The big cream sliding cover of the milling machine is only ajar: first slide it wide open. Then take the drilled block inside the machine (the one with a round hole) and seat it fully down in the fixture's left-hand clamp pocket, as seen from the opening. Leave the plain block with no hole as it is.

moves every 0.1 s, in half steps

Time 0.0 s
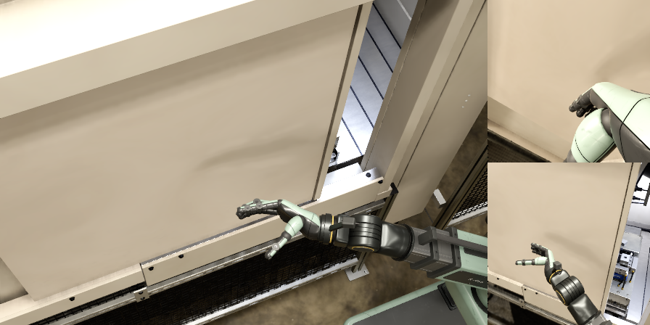C562 R517860396413500450450506586096t515488623i521606624m504606625r487607622e596874397

R498500501
hold
Ri501500500r500489501
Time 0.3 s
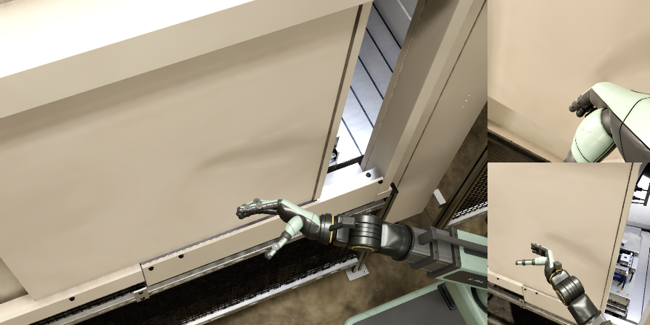C562 R517860396413500450450506586096t515488623i521606624m504606625r487606622e596874397

Ri502500500m501500500r500458494
Rm502500500r502437467
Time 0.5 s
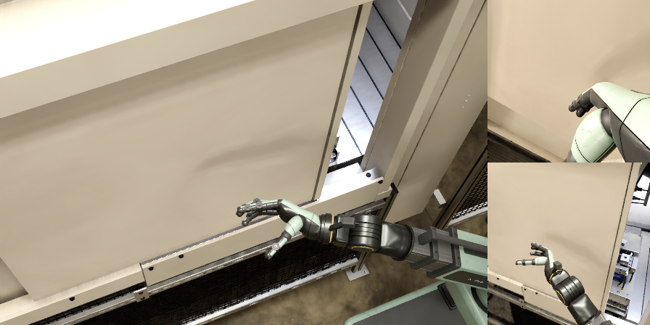C562 R517860396413500450450506586096t515488623i523605624m505606625r487575619e596874397

Rm502500500r503451448
Ri501500500r502480459
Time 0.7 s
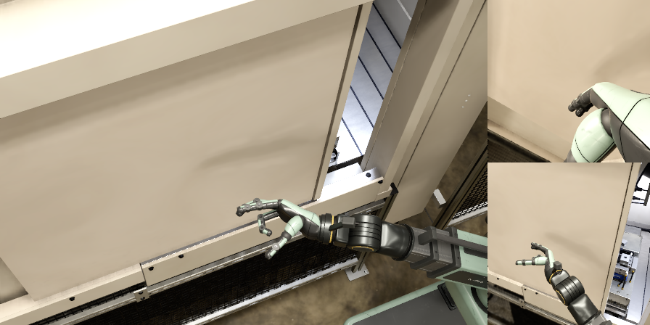C562 R517860396413500450450506586096t515488623i523606624m506606625r490540579e596874397

Rr501497481
Rr500499493
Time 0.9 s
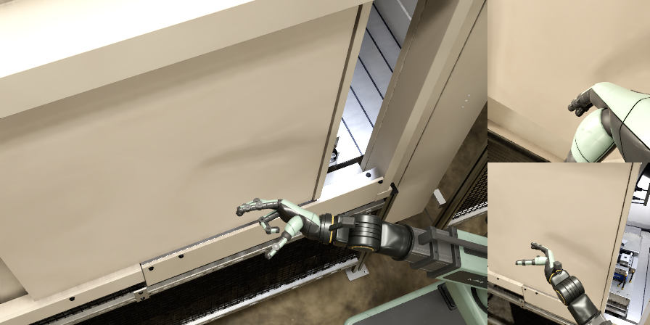C562 R517860396413500450450506586096t515488623i524605624m506606625r490539571e596874397

Rr500500495
R503500501501502497500
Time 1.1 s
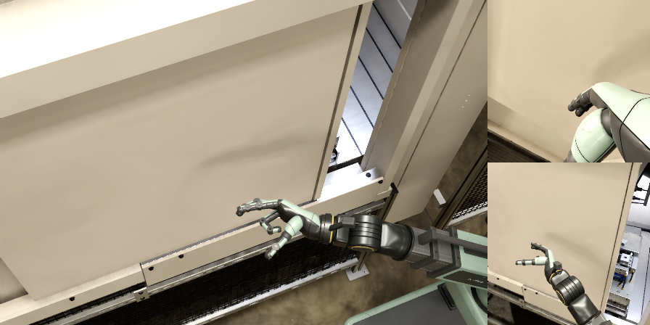C562 R517860396413500450450506586096t515488623i524605624m506606625r490539567e596874397

R508502507502504495500
R522506519505508487500
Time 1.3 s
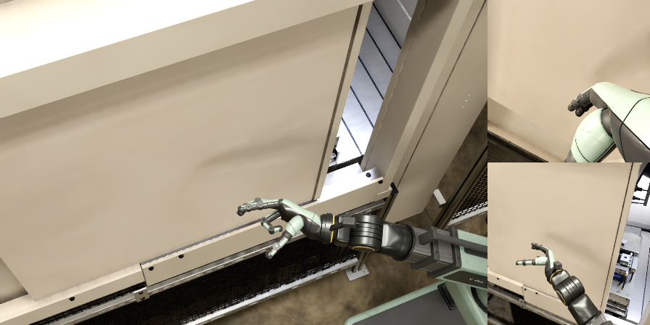C562 R517860397413501451451506587096t515488623i524605624m506606625r490540566e597873397

R536512532508512479500
R555516545509518472500
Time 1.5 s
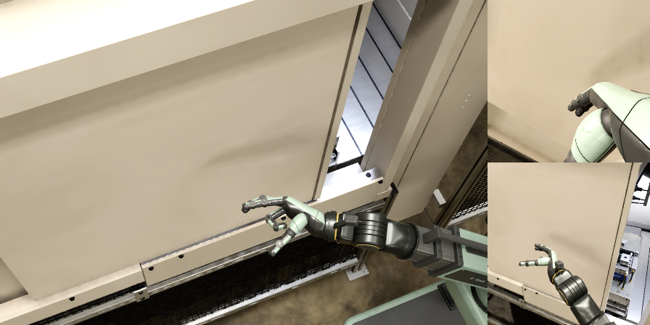C562 R520861399412507454454507589096t515488623i524605624m506606625r490540566e599872398

R569520557510524465500
R581522563509528461500
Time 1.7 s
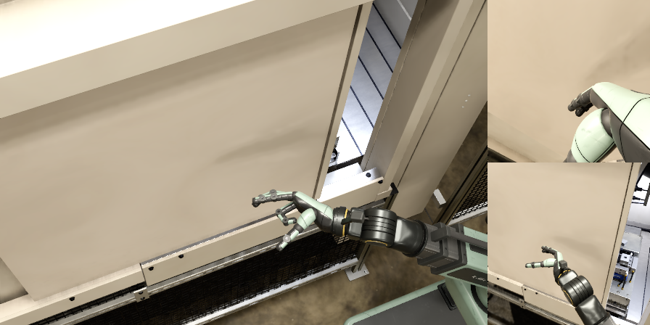C562 R526863404410516459460508591096t515488623i524605624m506606625r490540566e602870398

R587522568510530458500
R594522574508532459500
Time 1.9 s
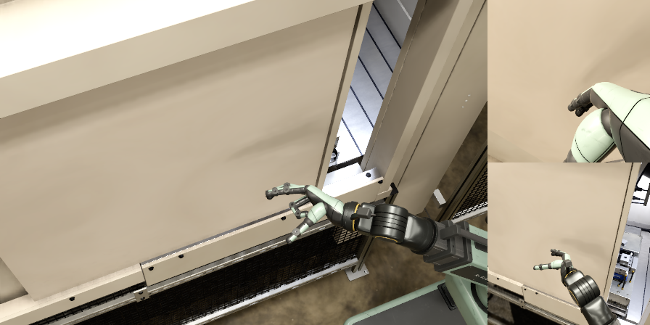C562 R532865409410527467468510594096t515488623i524605624m506606625r490540566e607868399

R598522577506534460500
R602522581504536461500
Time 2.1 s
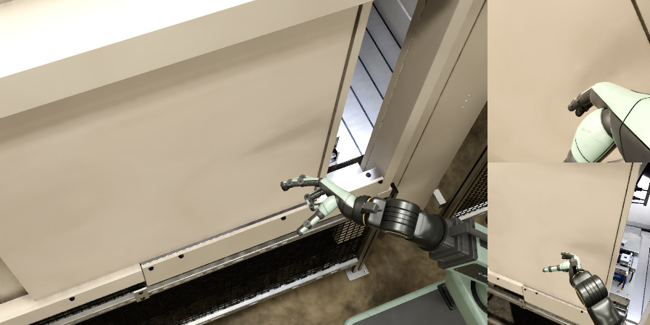C562 R540867415410536475478511597096t515488623i524605624m506606625r490540566e611865400

R606522584503536462500
R607522588500538465500
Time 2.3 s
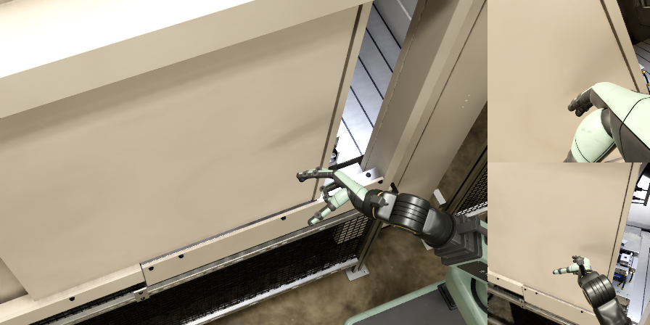C562 R548869422412545484488512598096t515488623i524605624m506606625r490540566e615863401

R608522590500538470500
R605522593501538473500
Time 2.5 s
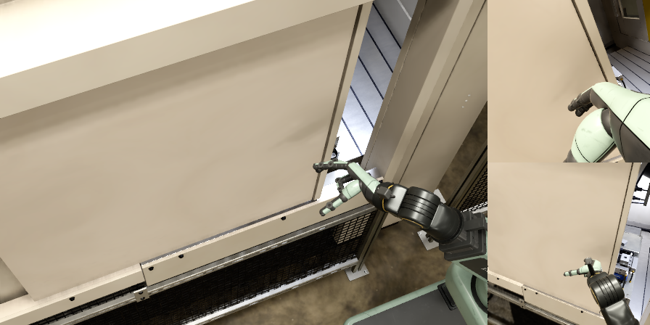C562 R556871429415552492498513599096t515488623i524605624m506606625r490540566e619862403

R602520597500538476500
R597520604502538479500
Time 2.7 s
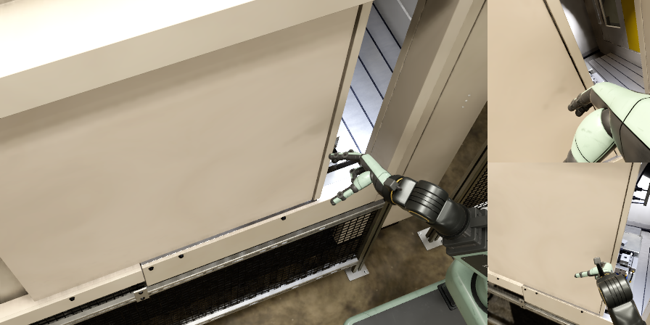C562 R564873437418557500509513599096t515488623i524605624m506606625r490540566e622862405

R588520609503538483500
R576520617507538486500
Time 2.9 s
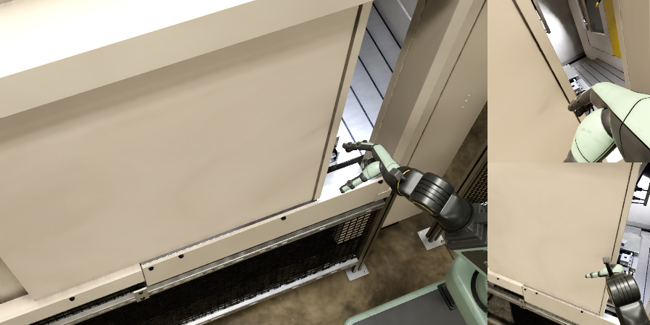C562 R571875446421560508518512598096t515488623i524605624m506606625r490540566e625862409

R563518625510536489500
R539516627513530490500
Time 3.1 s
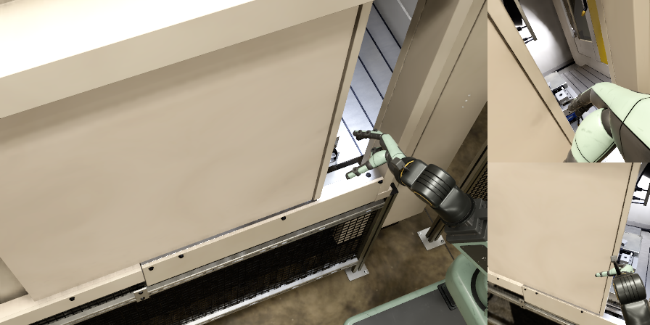C562 R576876455423562516527509596096t515488623i524605624m506606625r490540566e626863413

R514516625515524489500
R495512607513518490500
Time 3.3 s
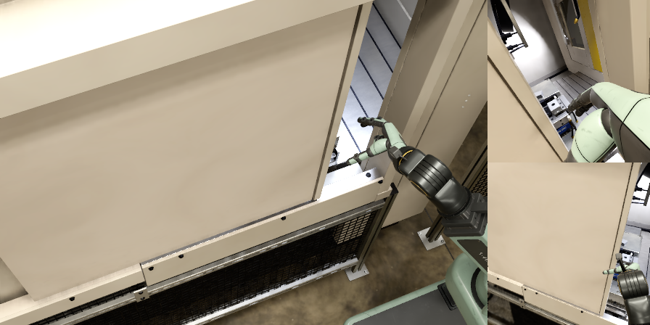C562 R578878465426563523533505594096t515488623i524605624m506606625r490540566e625864418

R487508583510512493500
R486504552506508495500
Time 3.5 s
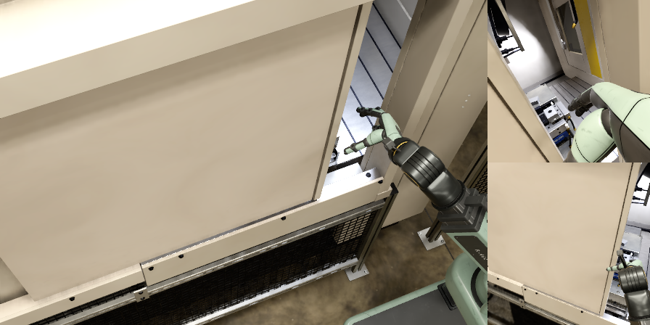C562 R577878471428564527536502593096t515488623i524605624m506606625r490540566e623864422

R489502529
hold
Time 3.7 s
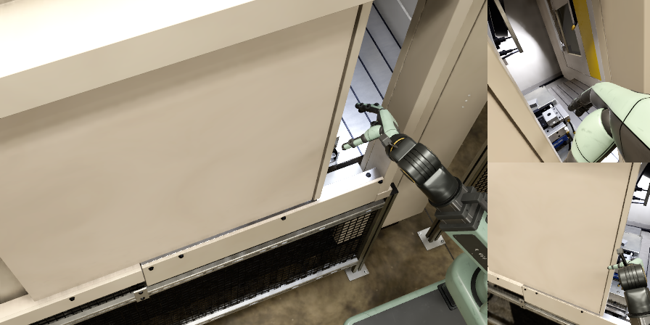C562 R576879474429565528537501593096t515488623i524605624m506606625r490540566e621865424

hold
hold
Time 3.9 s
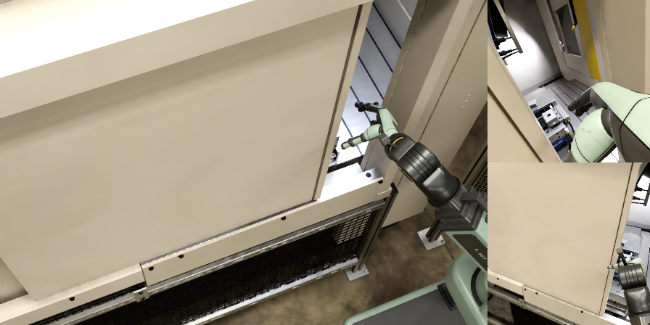C562 R576879474429565528538500593096t515488623i524605624m506606625r490540566e621864424

R497500499
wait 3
R497498497
hold
hold
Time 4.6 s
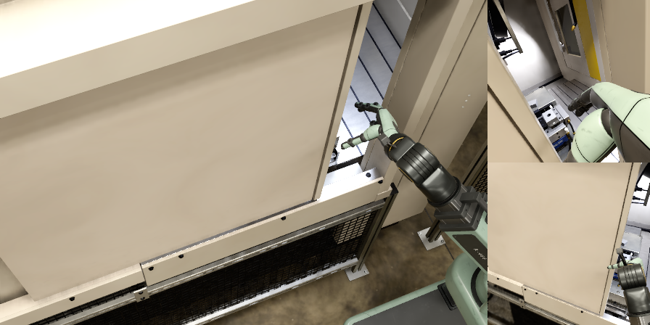C562 R576879474429565528537500593096t515488623i524605624m506606625r490540566e621864424

hold
R496500500
R491500500
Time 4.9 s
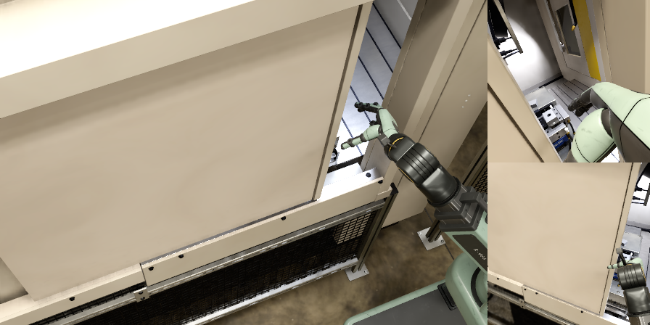C562 R576878474429565528537500593096t515488623i524605624m506606625r490540566e621864424

R485500500
R471500500
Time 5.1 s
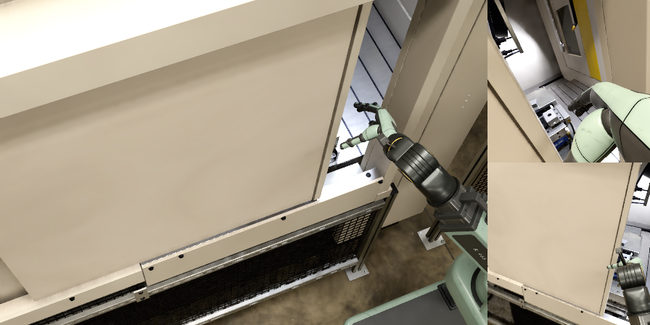C562 R575879474429565528537500593096t515488623i524605624m506606625r490540566e620864424

R457498502
R442498502
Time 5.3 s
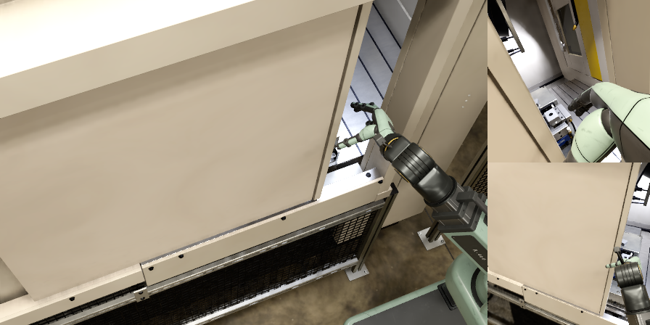C562 R573879474429565528537500593096t515488623i524605624m506606625r490540566e618864425

R432498500
R430500496
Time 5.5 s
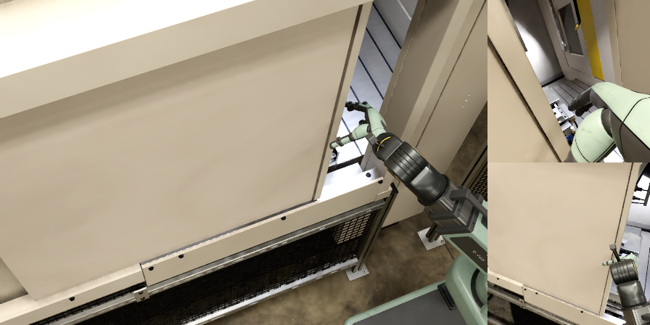C562 R568878474429565528538500593096t515488623i524605624m506606625r490540566e614864425

R432500491
R441498487
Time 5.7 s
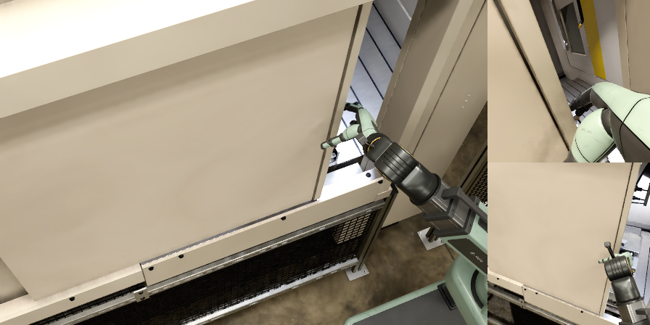C562 R563879474429565529538500593096t515488623i524605624m506606625r490540566e609863425

R446498482
R452500482
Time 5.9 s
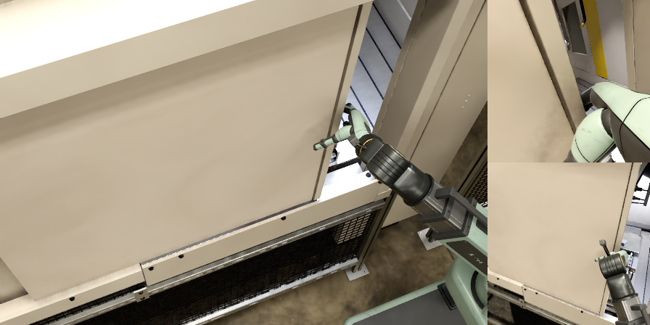C562 R559879473429565529538500593096t515488623i523607624m506606625r490540566e605863424

R452500480
R441500476
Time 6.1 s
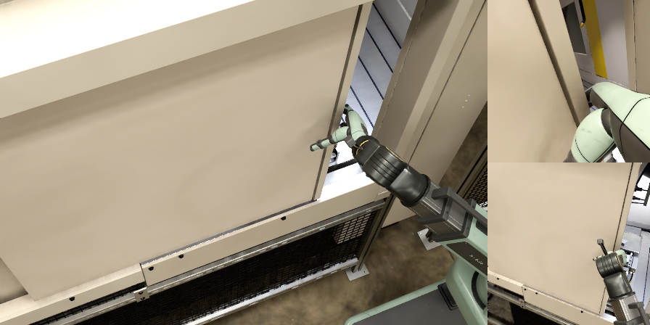C562 R557878472429564529539501592096t515488623i520615620m506606625r490540566e603863423

R428500471502496499500i503489505
R408502465i504483508
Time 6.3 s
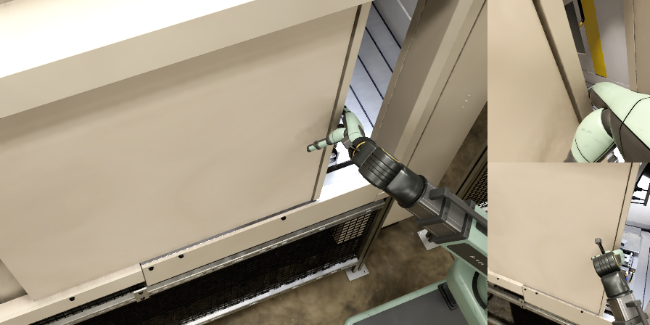C562 R555878471429564530540502592096t515488623i518620617m506607625r490540566e600863422

R389502458i506478510
R372502450i506475511
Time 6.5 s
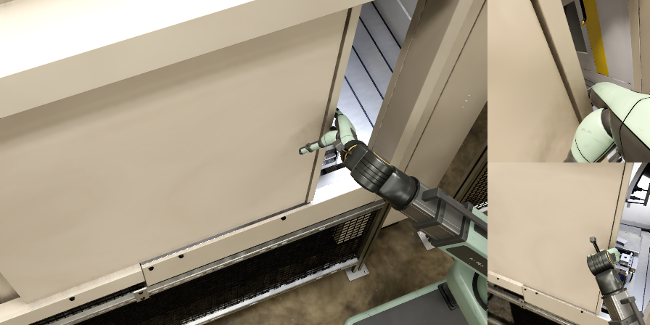C562 R550878469428563530540502592096t515488623i518620617m505606625r490540566e596862421

R358502443502492495500i506472511
R350502438502490495500i507472510
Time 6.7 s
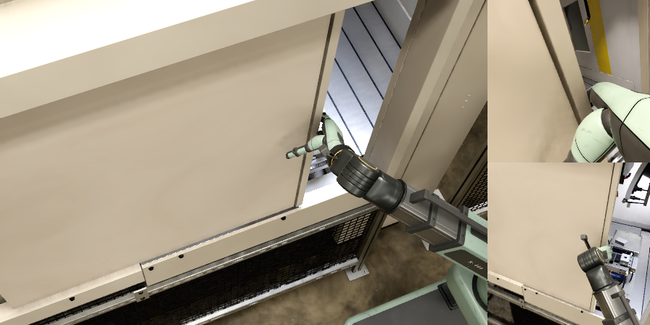C562 R541878465429563530540501591096t515488623i519617619m506606625r490540566e588862418

R342502435502488495500i507470510
R338504432502486495500i507470509
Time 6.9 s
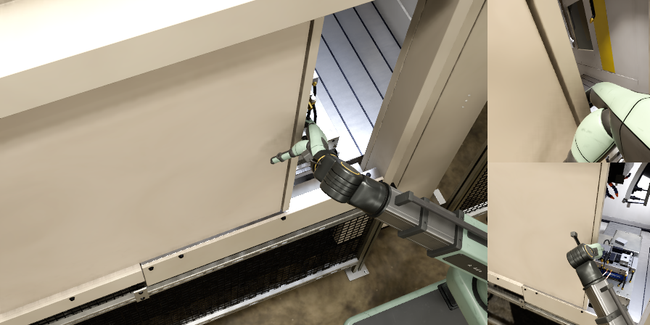C562 R532878462429563530540501592096t515488623i520612621m506606625r490540566e579861415

R336504431502484495500i506472508
R336502431501484497500i507474507
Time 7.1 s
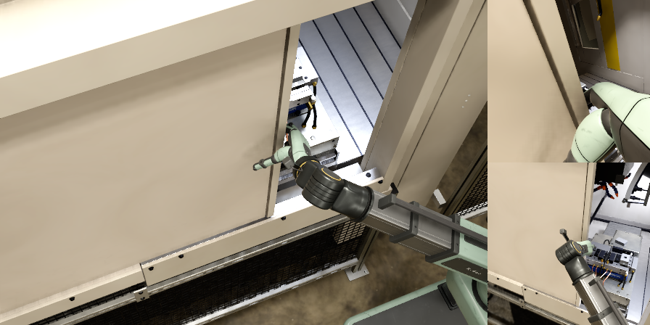C562 R521878457428563529538501593096t515488623i522609623m506606625r490540566e570860412

R336502431501484497500
R336502431501486497500i506477505
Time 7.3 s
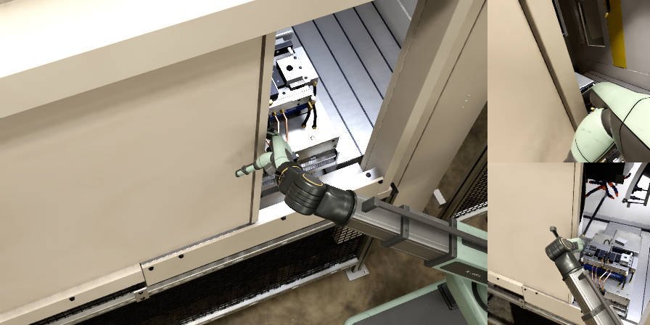C562 R511878453427563527536501593096t515488623i523605625m506606625r490540566e561860410

R337502430503486497500
R336502431503486497500i505480504
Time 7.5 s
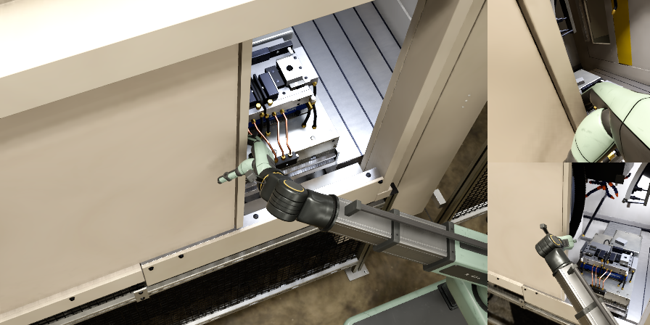C562 R500878449427563526534502594096t515488623i524602626m506606625r490540566e552859406

R337502430503484497500i504483504
R335502429i504484503
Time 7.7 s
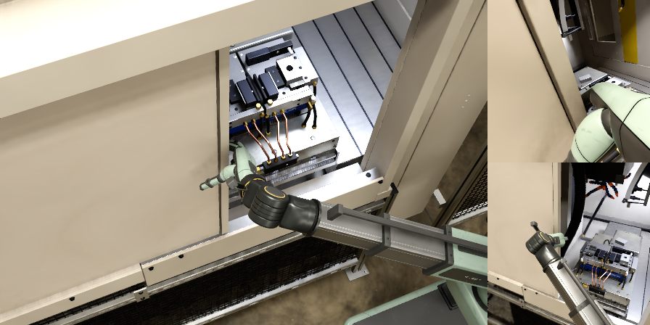C562 R490878444426563524533501595096t515488623i525603625m506606625r490540566e542859403

R335502429503484497500i504484504
R334502428502484495500
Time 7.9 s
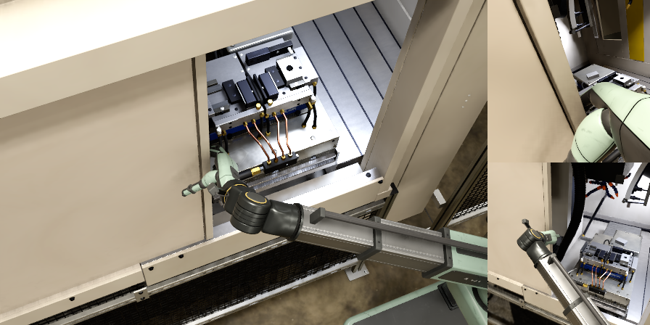C562 R480878440426563523531501595096t515488623i525602625m506606625r490540566e533859400

R337502429i504486503
R342502431502486495500
